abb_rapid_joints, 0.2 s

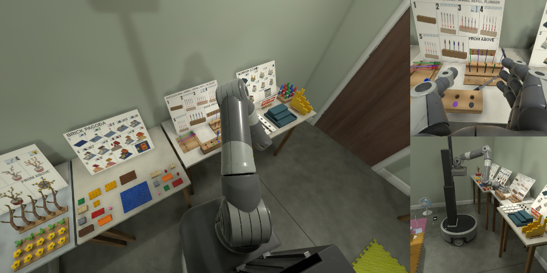R joints 15 66 -34 111 -13 -103 150, 637 -281 934, 92 18 -36, 19 -98 0, 94, tips 0 -59 176, 30 57 178, 0 58 179, -30 57 178. Torso joints 854. Base. Head -20 52. Camera 11 131 1717, 58 -21 -79, -34 -94 0
MoveAbsJ [15.3,66.2,-33.6,111.3,-13.2,-103.3,149.6], vmax, fine, tool0;
g_MoveTo 93.7;
Set_thumb [0.0,-59.4,176.4];
Set_index [30.3,57.3,178.2];
Set_middle [0.0,57.5,178.6];
Set_ring [-30.3,56.5,178.4];
Set_torso [854.0];
Set_base [0.0,0.0,0.0];
Set_head [-20.0,51.7];

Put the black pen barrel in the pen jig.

MoveAbsJ [9.9,64.9,-38.8,110.6,-18.7,-94.5,152.5], vmax, fine, tool0;
g_MoveTo 96.1;
Set_thumb [0.0,-61.0,176.3];
Set_index [30.3,58.3,178.2];
Set_middle [0.0,58.0,178.5];
Set_ring [-30.3,58.3,178.2];
